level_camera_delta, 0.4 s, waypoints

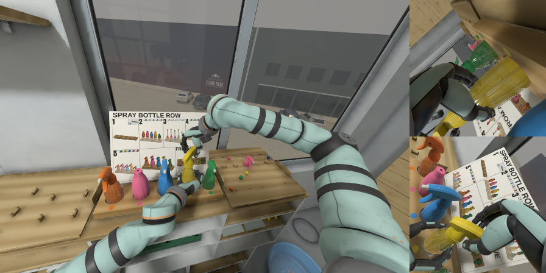R -19 289 394, 2 100 1, -81 1 58, 30, tips 12 18 105, 18 61 105, 3 60 105. L -22 382 380, -24 17 95, -97 0 -25, 42, tips 12 -11 104, 17 -67 105, 4 -63 105. Base. Head -31 19. Camera 488, 5 49 87, 99 -10 0

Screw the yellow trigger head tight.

R500495501500500500503t500498500i499502501m500502500 L500500500500500500485t503476495i500517497m500509498 B500500500
